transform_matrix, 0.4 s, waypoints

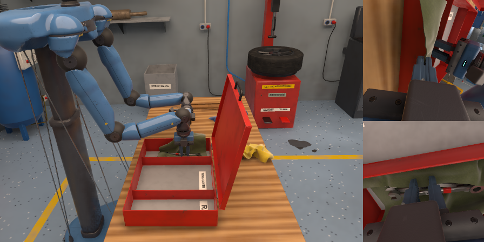R 500 -99 41, 1 5 -100, -100 0 -1, 20. L 512 26 96, 0 -83 -56, 0 -56 83, 2. Base. Camera 547 -1281 834, -4 89 -45, 100 3 -4
right matrix: -0.001 -1.000 0.010 0.500 -0.999 0.001 0.052 -0.099 -0.052 -0.010 -0.999 0.041; gripper: 0.020
left matrix: 1.000 0.000 0.000 0.512 0.000 -0.556 -0.831 0.026 0.000 0.831 -0.556 0.096; gripper: 0.002
base: 0.000 0.000 0.000

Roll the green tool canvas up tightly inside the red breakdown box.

right matrix: -0.001 -1.000 -0.001 0.499 -0.999 0.001 0.054 -0.099 -0.054 0.001 -0.999 0.038; gripper: 0.012
left matrix: 1.000 0.001 0.002 0.512 0.003 -0.556 -0.831 0.026 0.000 0.831 -0.556 0.096; gripper: 0.001
